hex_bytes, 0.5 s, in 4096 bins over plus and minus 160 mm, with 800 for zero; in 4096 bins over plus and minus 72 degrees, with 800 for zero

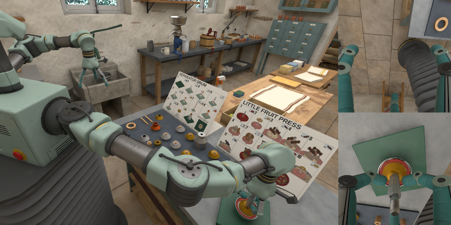R 319 599 335, 0 100 0, -94 0 -35, 32, tips 0 -24 133, 21 12 132, -21 12 132. L -431 424 950, 0 100 0, 96 0 -28, 142, tips 0 82 147, 71 -41 147, -71 -41 147. Base. Camera 1550, 2 55 83, 100 -4 0

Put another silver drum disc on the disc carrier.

5059F560D8057FD7AEC4B800800800800800800800800800800800800800800800000800800800800800800800800800800800800
